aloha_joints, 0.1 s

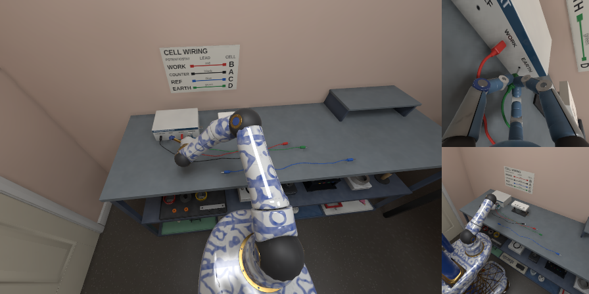R joints -1 63 44 104 42 -68 13, 656 240 52, 88 -7 -46, 16 -88 44, 4, tips 0 -12 146, 3 2 143, -11 9 147. Torso joints 587. Base. Camera 17 143 726, 64 -7 -77, -11 -99 0
[-0.023, 1.100, 0.763, 1.812, 0.741, -1.190, 0.228, 0.03, 0.000, -0.012, 0.146, 0.003, 0.002, 0.143, -0.011, 0.009, 0.147, 0.587, 0.000, 0.000, 0.000]

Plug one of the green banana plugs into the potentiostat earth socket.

[-0.030, 1.111, 0.756, 1.799, 0.726, -1.203, 0.241, 0.00, 0.000, -0.001, 0.140, 0.000, 0.000, 0.141, 0.002, -0.005, 0.138, 0.587, 0.000, 0.000, 0.000]
